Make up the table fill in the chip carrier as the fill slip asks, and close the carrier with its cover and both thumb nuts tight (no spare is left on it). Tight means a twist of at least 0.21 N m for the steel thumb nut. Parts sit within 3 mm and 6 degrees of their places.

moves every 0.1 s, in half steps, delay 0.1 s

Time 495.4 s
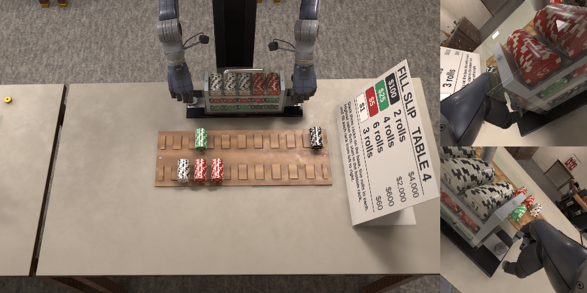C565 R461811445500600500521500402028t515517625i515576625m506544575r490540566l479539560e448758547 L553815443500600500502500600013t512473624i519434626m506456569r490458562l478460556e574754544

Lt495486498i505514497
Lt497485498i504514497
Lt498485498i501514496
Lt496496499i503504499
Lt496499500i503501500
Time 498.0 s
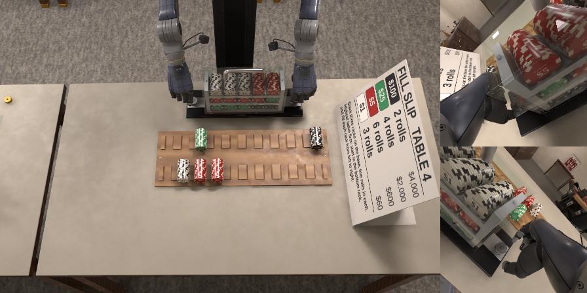C565 R461811445500600500521500402028t515517625i515576625m506544575r490540566l479539560e448758547 L553815443500600500502500600004t500467624i531440626m506456569r490458562l478460556e574754544

Lt502506499i498495499
Lt510509500i490492500
Lt517508500i484492500
Lt516506500i485495500
Lt510499499i491502499
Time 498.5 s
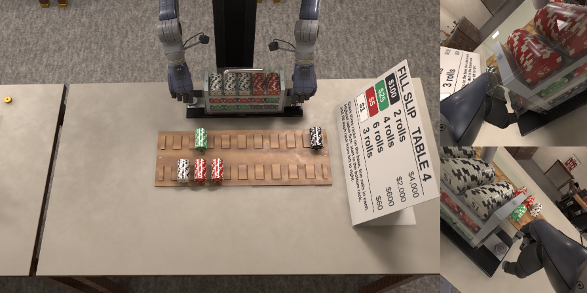C565 R461811445500600500521500402028t515517625i515576625m506544575r490540566l479539560e448758547 L553816443500600500502500600018t510476624i520430625m506456569r490458562l478460556e574754544

Lt504492499i498509499
Lt501487498i501513498
Lt498489498i502512498
hold
Lt496489498i503511497
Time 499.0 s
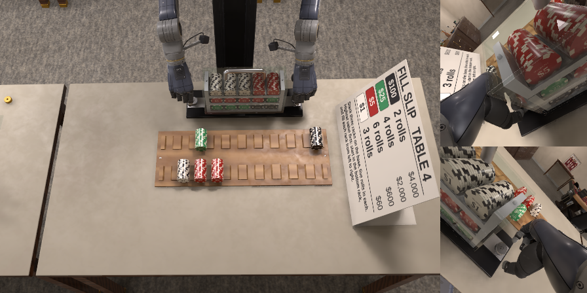C565 R461811445500600500521500402028t515517625i515576625m506544575r490540566l479539560e448758547 L553815443500600500502500600014t516473624i515433625m507456569r490458562l478460556e574754544

Lt496489498i505512497
Lt495488498i506512497
Lt495487498i505513497
Lt496486498i504514497
Lt497485498i502514497
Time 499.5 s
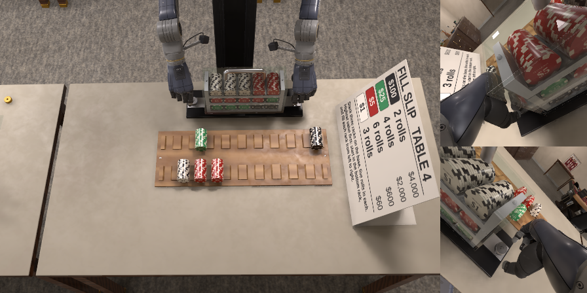C565 R461811445500600500521500402028t515517625i515576625m506544575r490540566l479539560e448758547 L553815443500600500502500600011t508471624i523435625m506456569r490458562l478460556e574754544

Li501514497
Lt496497500i503504500
Lt496500500i504501500
Lt495502500i504498499
Lt499504500i500496499
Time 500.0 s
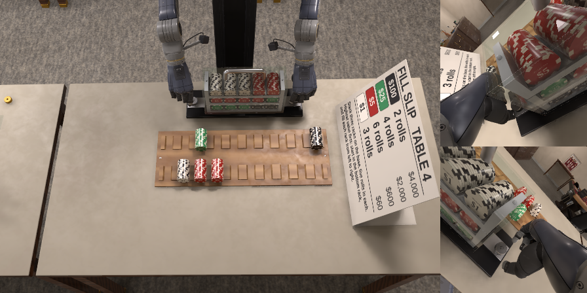C565 R461811445500600500521500402028t515517625i515576625m506544575r490540566l479539560e448758547 L553815443500600500502500600005t499468624i532439626m506456569r490458562l478460556e574754544

Lt506507500i493493500
Lt515508500i486492500
Lt518507500i484494500
Lt513502499i489499499
L500500500t506495499i495506499
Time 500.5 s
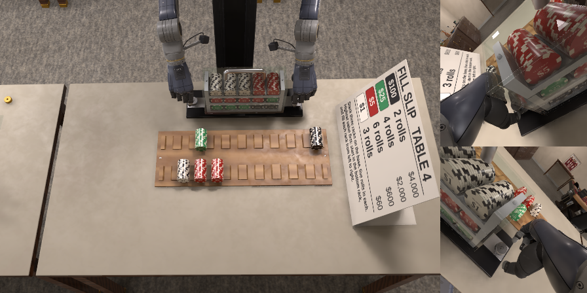C565 R461811445500600500521500402028t515517625i515576625m506544575r490540566l479539560e448758547 L553816443500600500502500600019t514477624i517430625m506456569r490458562l478460556e574754544

Lt502489498i500511498
Lt501487498i502513498
Lt498489498
Lt497490498i503511498
Lt495489498i504512497
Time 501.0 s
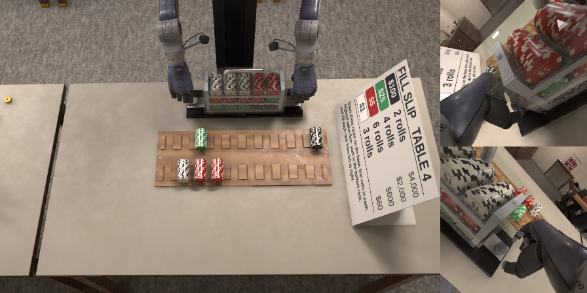C565 R461811445500600500521500402028t515517625i515576625m506544575r490540566l479539560e448758547 L553815443500600500502500600014t516473624i515433625m507456569r490458562l478460556e574754544

Lt495488498i505512497
Lt494487498i505513497
Lt496486498i505514497
Lt497485498i504514497
Lt499485498i502514497
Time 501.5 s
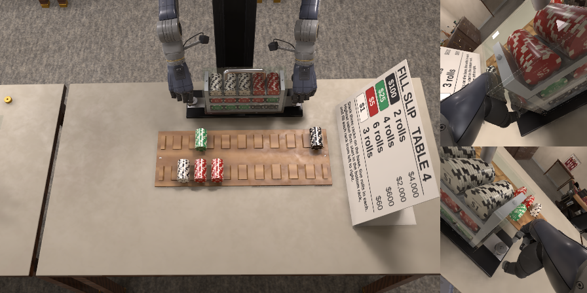C565 R461811445500600500521500402028t515517625i515576625m506544575r490540566l479539560e448758547 L553815443500600500502500600010t506470624i525436626m506456569r490458562l478460556e574754544

Li499513496
Lt496499500i503502500
Lt495502500i504499500
Lt496503500i502497500
Lt503507500i497494500
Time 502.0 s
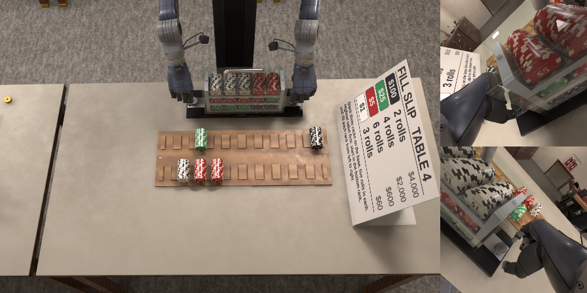C565 R461811445500600500521500402028t515517625i515576625m506544575r490540566l479539560e448758547 L553816443500600500502500600006t498468624i533439625m506456569r490458562l478460556e574754544

Lt512509500i489492500
Lt517508500i483493500
Lt515504499i486497499
Lt509497499i493503499
Lt504491498i499509498
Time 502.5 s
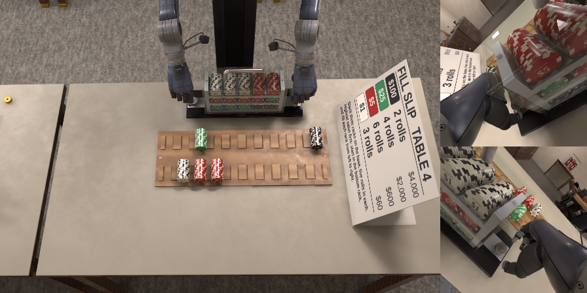C565 R461811445500600500521500402028t515517625i515576625m506544575r490540566l479539560e448758547 L553816443500600500502500600019t515477624i516431625m506456569r490458562l478460556e574754544

Lt501487498i501512498
Lt498489498i502512498
Lt497490498
Lt496489498i503512497
Lt495489498i504512497
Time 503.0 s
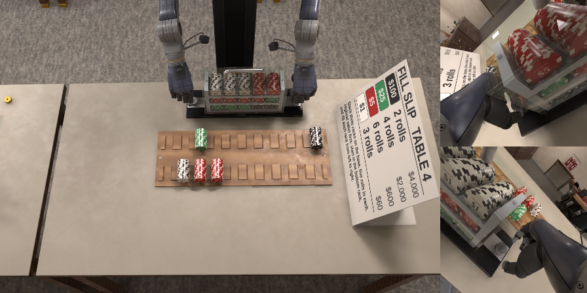C565 R461811445500600500521500402028t515517625i515576625m506544575r490540566l479539560e448758547 L553815443500600500502500600014t515473624i516433625m507456569r490458562l478460556e574754544

Lt495487498i505513497
Lt495486498i505513497
Lt496485498i504514497
Lt498485498i503514497
Lt500486498i501514497
